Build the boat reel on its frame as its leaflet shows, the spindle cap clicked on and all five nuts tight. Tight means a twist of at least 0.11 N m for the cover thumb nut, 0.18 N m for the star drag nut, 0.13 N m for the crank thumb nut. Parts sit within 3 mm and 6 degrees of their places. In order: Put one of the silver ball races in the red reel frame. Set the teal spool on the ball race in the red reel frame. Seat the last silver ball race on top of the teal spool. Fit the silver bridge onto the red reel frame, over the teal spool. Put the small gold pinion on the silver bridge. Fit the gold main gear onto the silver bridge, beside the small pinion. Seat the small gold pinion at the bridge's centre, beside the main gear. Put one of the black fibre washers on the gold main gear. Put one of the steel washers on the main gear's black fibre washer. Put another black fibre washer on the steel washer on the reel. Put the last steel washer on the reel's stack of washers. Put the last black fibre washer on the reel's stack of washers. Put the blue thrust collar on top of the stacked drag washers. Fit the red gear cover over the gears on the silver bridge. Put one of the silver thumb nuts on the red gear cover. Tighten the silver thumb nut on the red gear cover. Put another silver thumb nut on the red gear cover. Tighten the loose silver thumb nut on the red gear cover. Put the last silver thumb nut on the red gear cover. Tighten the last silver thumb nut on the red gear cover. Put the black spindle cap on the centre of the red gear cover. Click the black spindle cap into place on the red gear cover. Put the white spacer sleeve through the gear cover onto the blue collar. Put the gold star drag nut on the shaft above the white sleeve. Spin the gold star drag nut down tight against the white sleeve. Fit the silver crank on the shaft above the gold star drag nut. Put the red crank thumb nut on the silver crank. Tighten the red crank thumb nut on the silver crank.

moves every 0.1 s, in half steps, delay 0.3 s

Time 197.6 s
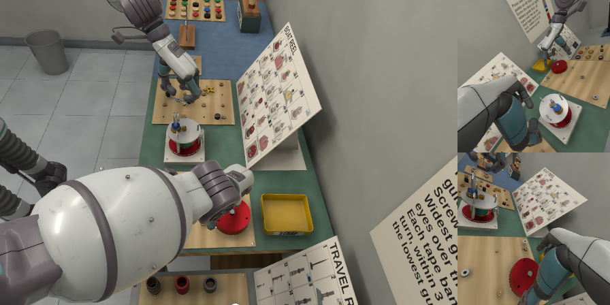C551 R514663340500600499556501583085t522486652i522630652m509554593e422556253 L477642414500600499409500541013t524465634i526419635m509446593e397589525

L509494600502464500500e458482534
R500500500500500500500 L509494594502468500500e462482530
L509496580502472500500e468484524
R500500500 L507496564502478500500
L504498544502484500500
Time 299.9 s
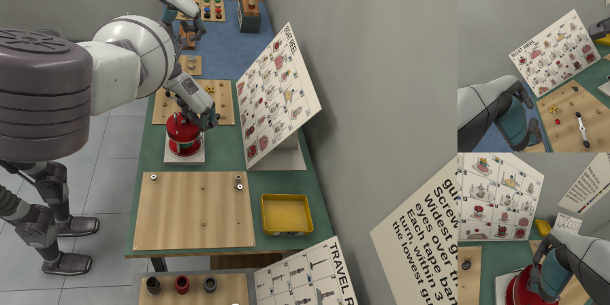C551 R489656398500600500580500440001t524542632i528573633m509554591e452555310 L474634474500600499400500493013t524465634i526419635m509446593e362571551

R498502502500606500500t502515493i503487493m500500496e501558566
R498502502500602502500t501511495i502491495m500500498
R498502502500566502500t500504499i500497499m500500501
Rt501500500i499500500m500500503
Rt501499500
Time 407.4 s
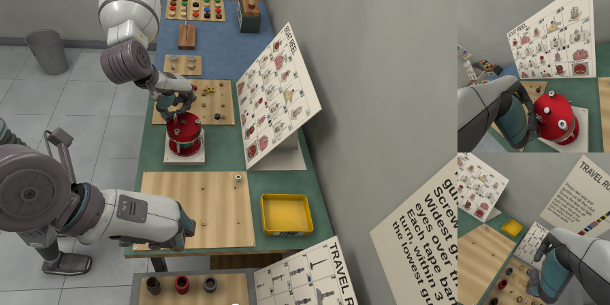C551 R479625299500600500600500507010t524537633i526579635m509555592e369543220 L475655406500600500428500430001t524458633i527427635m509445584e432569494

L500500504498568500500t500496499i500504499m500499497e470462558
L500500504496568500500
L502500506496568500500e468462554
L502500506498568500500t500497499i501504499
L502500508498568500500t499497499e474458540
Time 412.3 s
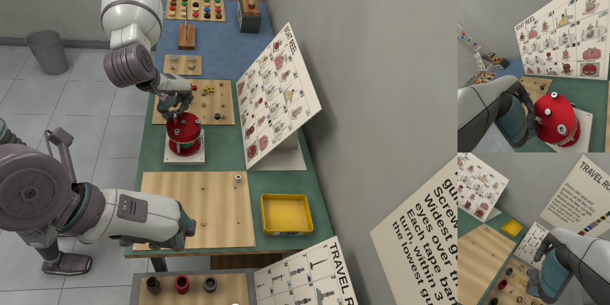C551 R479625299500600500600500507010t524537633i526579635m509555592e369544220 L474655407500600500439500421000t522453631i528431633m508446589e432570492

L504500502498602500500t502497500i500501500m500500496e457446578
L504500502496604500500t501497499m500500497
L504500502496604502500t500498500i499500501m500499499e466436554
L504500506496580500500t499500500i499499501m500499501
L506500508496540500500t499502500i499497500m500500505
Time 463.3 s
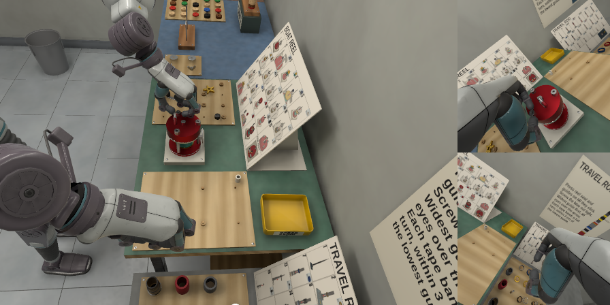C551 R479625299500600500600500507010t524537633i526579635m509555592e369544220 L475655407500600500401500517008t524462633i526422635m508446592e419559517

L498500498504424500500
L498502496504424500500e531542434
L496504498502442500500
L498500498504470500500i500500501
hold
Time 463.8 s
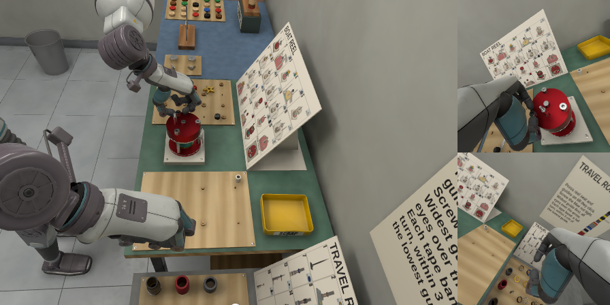C551 R479625299500600500600500507010t524537633i526579635m509555592e369543220 L475654407500600499410499457008t524462633i526421635m508446592e424568507

L500500500502500500500
Lt500497500i500503500
Lt500495500i500505500
Li500505500
Li500505500
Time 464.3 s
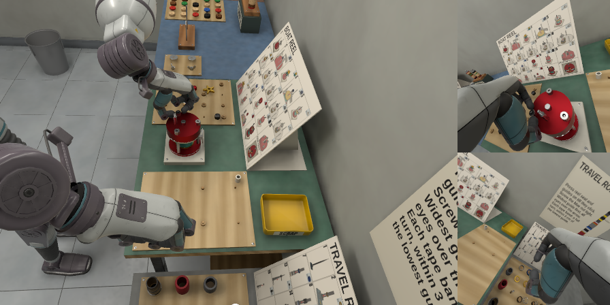C551 R479625299500600500600500507010t524537633i526579635m509555592e369543220 L474655407500600500420500440008t524462633i527421635m508446592e427573500

Lt500497500i500505500
Li500501500
L502502498500512500500t500497500
L502504500500534500500t500496500e492478526
L502504500500550500500
L502504502500556500500t501498499i501504498
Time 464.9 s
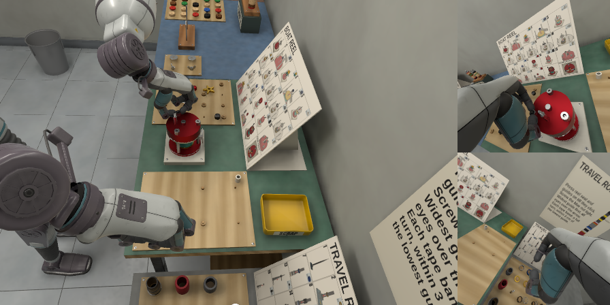C551 R479625299500600500600500507010t524537633i526579635m509555592e369543220 L474654407500600500420500440001t524458633i527427636m508445593e427573500

L504504502500556500500t501493496i501510495m500501496e476468544
L504502502498556502500t501500500i500501500m500501500
L502500500498556502500t501495498i501505498m500500499
L502502500498556500500t501489495i502509495m500500497e478470540
L502502500498544500500t501484493i502513493
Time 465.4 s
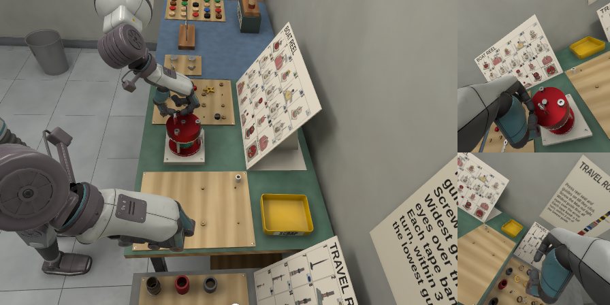C551 R479625299500600500600500507010t524537633i526579635m509555592e369544220 L475655407500600501403500477000t524456633i527427635m508445592e423566509

L502500500498522500500t501485493m500500496
Lm501500496
Lm501500496
Lm500500496
L500502500500496500500m500500496
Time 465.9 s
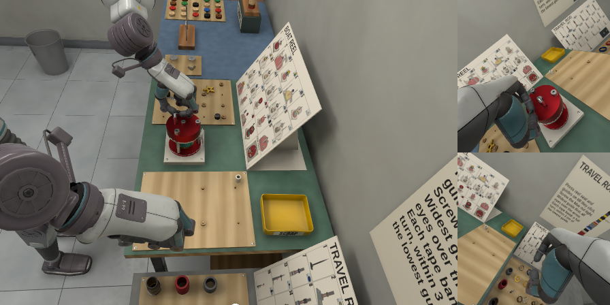C551 R479625299500600500600500507010t524537633i526579635m509555592e369544220 L475655407500600501401500517000t525456633i527428635m508446588e419560516

L500502500500486500500
L500502500500484500500m500500497
hold
Lm500499498
hold
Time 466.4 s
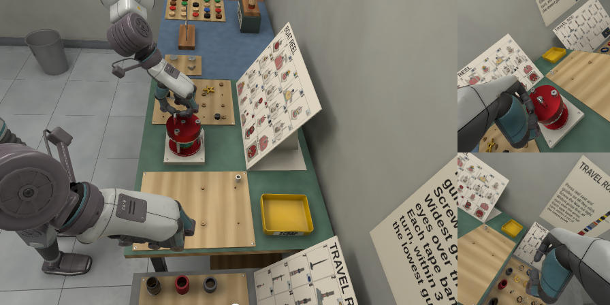C551 R479625299500600500600500507010t524537633i526579635m509555592e369544220 L475655407500600500401500513000t525456633i527427635m509446582e419561516

L502502502
L502502502500508500500
L502502502500522500500
L502502500500534502500e492476516
L502502500498538502500
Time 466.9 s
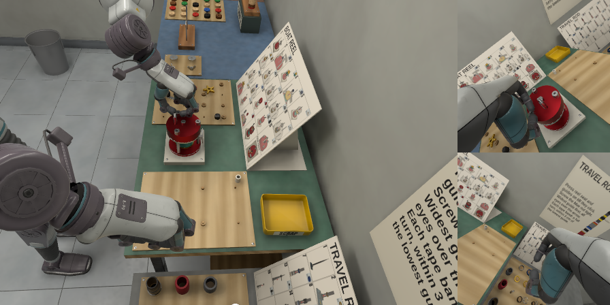C551 R479625299500600500600500507010t524537633i526579635m509555592e369544220 L475655407500600500400500510000t524457633i527427635m509445579e419562515

L502502500498530500500
L502502500498516500500
hold
hold
Lt499489495i502511494
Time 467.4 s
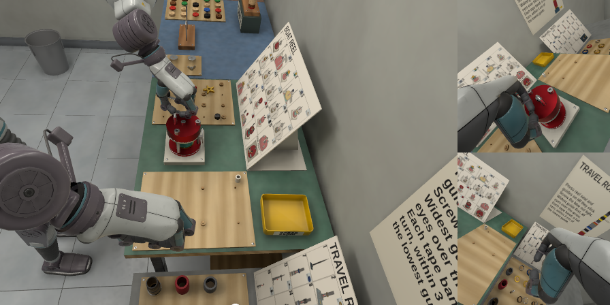C551 R479625299500600500600500507010t524537633i526579635m509555592e369544220 L475655407501600500406500534001t527457633i527427636m509445579e417557519

Lt500496498i501504498
Lt500501500i500499500
hold
Lt500501500i500498500m500500501
Lt499502500i499497500m500501503
Lt498504500i499495500m500501507
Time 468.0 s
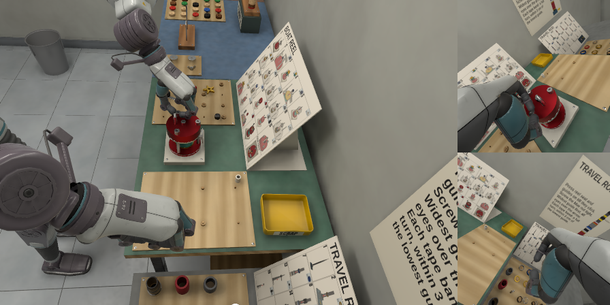C551 R479625299500600500600500507010t524537633i526579635m509555592e369544220 L475655407500600500407500536002t527458633i527427635m509445579e417557519

Lm500500507
Lt498503500m500500508
Lm500500507
L500498500
L500490500t499500500
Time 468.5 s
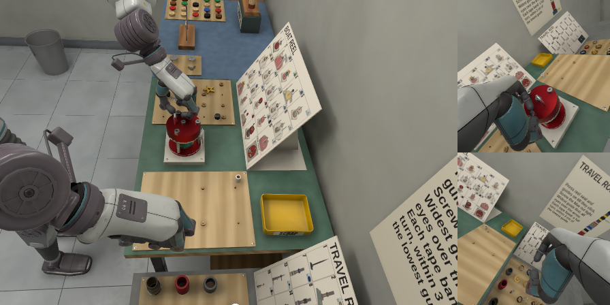C551 R479625299500600500600500507010t524537633i526579635m509555592e369544220 L475655407500600500407500536008t525462633i526422635m509445586e417557519

L500476502e502478502
L498456516502496500500m500500501
L496442534502492502500
L494436552500490502500
L497440562500488500500e456460546
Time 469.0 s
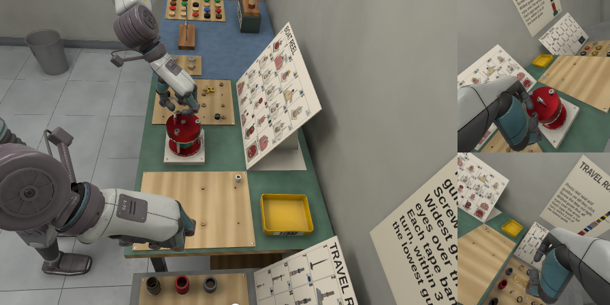C551 R479625299500600500600500507010t524537633i526579635m509555592e369544220 L476651407500600500407500536010t524463633i526421636m509446592e417555520

L496450556500488500500e462464538
L496460544500490502500
L496476528500494502500
L500482516500496500500
L500492508
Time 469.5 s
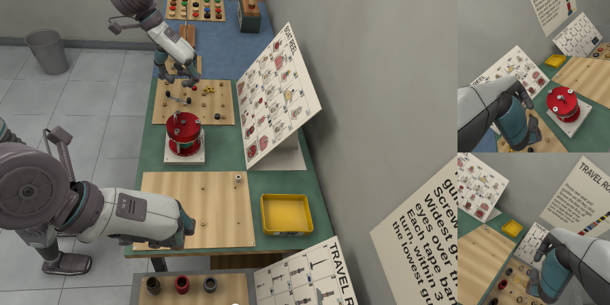C551 R479625299500600500600500507010t524537633i526579635m509555592e369543220 L474636421500600500404500526009t524463633i526421636m509446593e408545529

hold
hold
hold
hold
Lt501504505i499495507
Lt500517516i496479517
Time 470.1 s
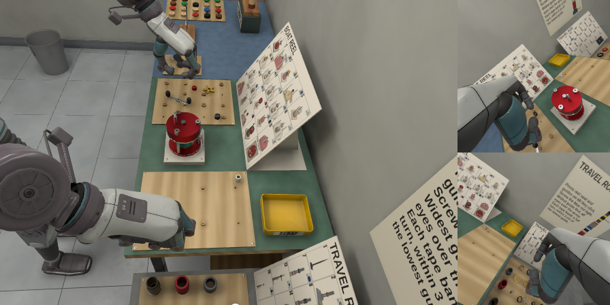C551 R479625299500600500600500507010t524537633i526579635m509555592e369544220 L474633424500600500403500524009t524463633i526421636m509446593e405543533

Lt500534520i496461518
Lt500540514i498461510
Lt498532504i499472500
Lt497518499
Lt498509498
Lt499504499
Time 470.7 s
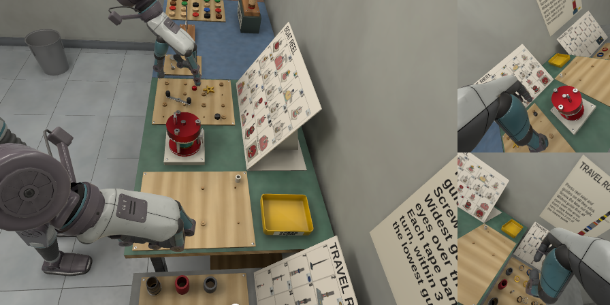C551 R479625299500600500600500507010t524537633i526579635m509555592e369544220 L474633424500600500403500524068t524500654i522378655m509446593e405543533

hold
Lt499496501i500503501
L506506502500504500500t500492501i500510502
L514516504500510500500t500489501i500513502
L524528508500520500500t500490500i500513501
L534542512500530500500t500490500i500511500
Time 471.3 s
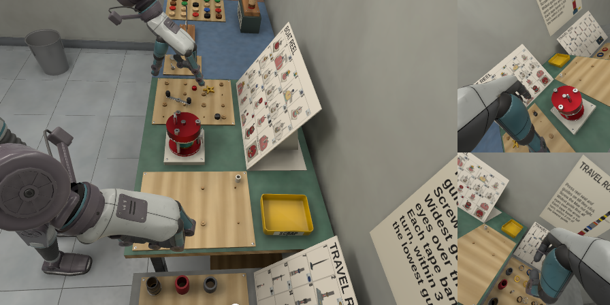C551 R479625299500600500600500507010t524537633i526579635m509555592e369544220 L474633424500600500403500524082t521511653i521373653m509446593e405543533

L542548514500536500500t500490500i500510500e510494492
L544550514500538500500t500489500i500510500e518488486
L544550514498538500500t500488500i500510500e522486480
L542552514498538500500t500489500i500510500e530482472
L542546514498536498500t500489500i501510500e532486470
